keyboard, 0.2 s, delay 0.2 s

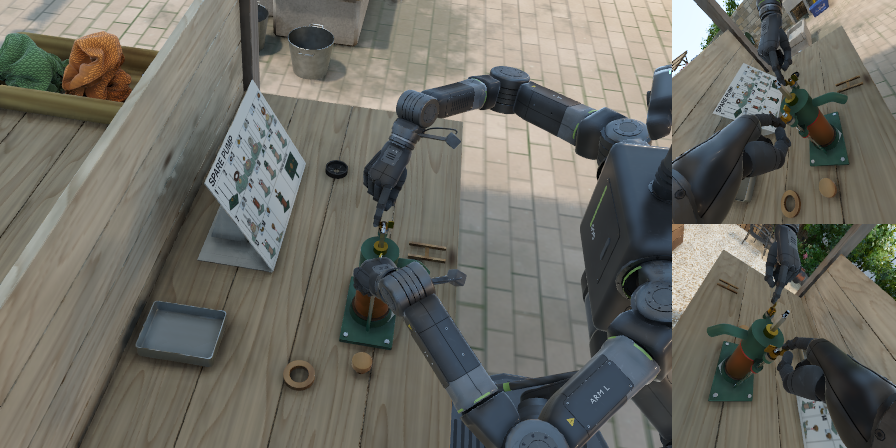R 166 997 1051, -6 99 -9, -55 -10 -83, 0, tips 33 78 94, 32 112 120, 5 40 64, -10 38 58, -22 38 55. L 142 996 789, -3 99 10, 27 11 -96, 0, tips 33 -78 94, 29 -109 121, 5 -40 64, -10 -38 59, -22 -37 54. Base. Camera 2000, 4 71 70, 100 -6 0

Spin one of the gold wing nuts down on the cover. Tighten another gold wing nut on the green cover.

R> d18 f1 w3 index -1 -2 1 L> a2 w17 index 0 -2 -1
